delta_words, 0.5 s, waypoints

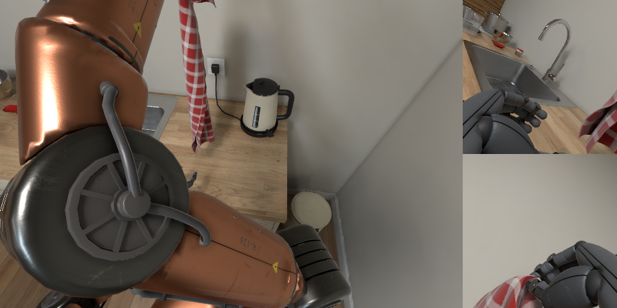R -82 68 556, -19 59 79, 48 -64 60, 0, tips 16 42 101, 17 52 106, 4 46 103, -11 45 102. L -152 630 411, 35 17 92, 93 0 -36, 44, tips 13 -11 105, 18 -68 106, 3 -67 105, -10 -69 102. Head -36 52. Camera 749, 0 79 61, 100 0 0

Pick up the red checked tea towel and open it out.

R up 1 near 2 tipaway 0t503526481i500477489m500493496r500500500 L left 1 up 1 near 1 tipaway 0 open 1t500500500i500500500m500500500r500500500
